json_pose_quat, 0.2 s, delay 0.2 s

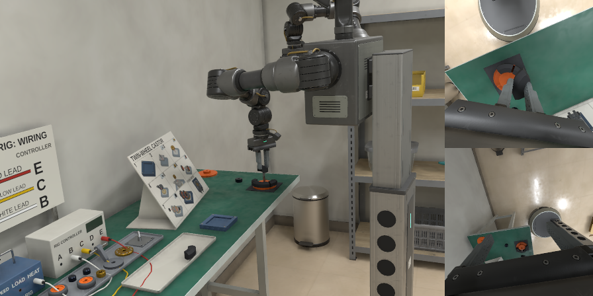R 424 -447 444, 0 0 -100, -99 -16 0, 110. L 403 -20 108, 0 0 -100, 48 88 0, 24. Base. Camera -437 1592 631, 52 -82 -23, -85 -52 -8
{"right": {"position": [0.424, -0.447, 0.444], "rotation": [0.000, -0.762, 0.647, 0.001], "gripper": 0.110}, "left": {"position": [0.403, -0.020, 0.108], "rotation": [0.002, -0.248, -0.969, 0.000], "gripper": 0.024}, "base": [0.000, 0.000, 0.000]}

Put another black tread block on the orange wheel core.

{"right": {"position": [0.424, -0.448, 0.444]}, "left": {"position": [0.404, -0.096, 0.078], "rotation": [0.000, -0.221, -0.975, 0.001], "gripper": 0.000}}
